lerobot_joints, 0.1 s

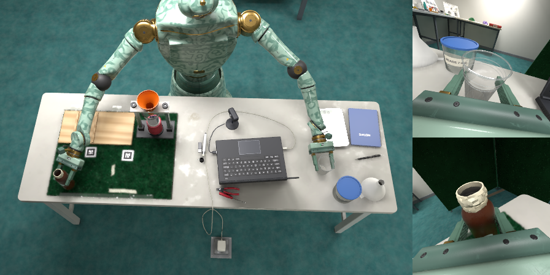R joints 59 51 -39 43 11 -17 65, 702 -679 90, 81 -48 -34, -51 -86 -2, 53. L joints 78 48 -105 37 -93 -31 31, 742 548 56, 98 3 -20, 2 -100 -2, 66. Torso joints 200. Base. Camera 1344 -71 1801, -42 4 -91, 9 100 0
{"right_j1.pos": 58.6, "right_j2.pos": 50.8, "right_j3.pos": -38.8, "right_j4.pos": 43.2, "right_j5.pos": 10.9, "right_j6.pos": -17.0, "right_j7.pos": 65.0, "right_grip.pos": 48, "left_j1.pos": 78.0, "left_j2.pos": 48.1, "left_j3.pos": -105.4, "left_j4.pos": 37.1, "left_j5.pos": -92.8, "left_j6.pos": -30.6, "left_j7.pos": 31.1, "left_grip.pos": 60, "t1.pos": 199.7, "forward.pos": 0.0, "left.pos": 0.0, "turn_left.pos": 0.0}

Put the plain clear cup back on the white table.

{"right_j1.pos": 58.6, "right_j2.pos": 50.2, "right_j3.pos": -38.5, "right_j4.pos": 42.2, "right_j5.pos": 10.1, "right_j6.pos": -16.3, "right_j7.pos": 64.9, "right_grip.pos": 39, "left_j1.pos": 77.5, "left_j2.pos": 47.2, "left_j3.pos": -105.7, "left_j4.pos": 35.6, "left_j5.pos": -93.2, "left_j6.pos": -31.1, "left_j7.pos": 32.3, "left_grip.pos": 58, "t1.pos": 199.6, "forward.pos": -0.1, "left.pos": -0.1, "turn_left.pos": 0.0}
